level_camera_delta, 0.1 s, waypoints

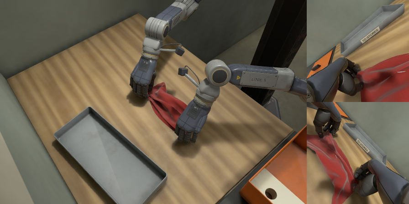R -55 734 576, -1 100 -3, -48 -3 -88, 17, tips 15 30 124, 21 62 125, 4 61 125, -12 62 122, -28 63 109. L 75 737 401, 0 100 0, 65 0 76, 21, tips 15 -28 124, 21 -64 125, 4 -64 125, -13 -62 121, -28 -62 109. Base. Camera 1574, -4 81 58, 100 5 0

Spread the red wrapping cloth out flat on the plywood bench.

R501501499500500500491t499505500i500495500m500495500r500495500l500495500 L501501502500501500493t500496500i500504500m500504500r500505500l500504500 B500500500
